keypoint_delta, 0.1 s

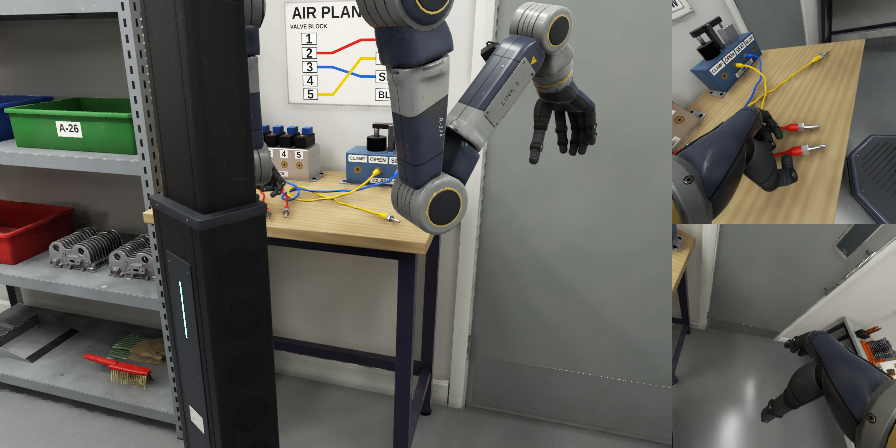R 378 205 932, 0 100 0, 75 0 67, 96, tips 15 -12 123, 21 106 124, 4 106 125, -13 107 122, -28 104 102. L -185 402 1303, 14 95 -28, -90 1 -43, 15, tips 17 -26 106, 17 -69 108, 6 -44 74, -10 -40 66, -22 -39 60. Base. Camera 1276, 0 34 94, 100 1 0

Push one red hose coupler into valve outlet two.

R500500500500500501500500501 L497510490507500498509500512t500500500i500500500m500500500r500500500l500500500 B500500500
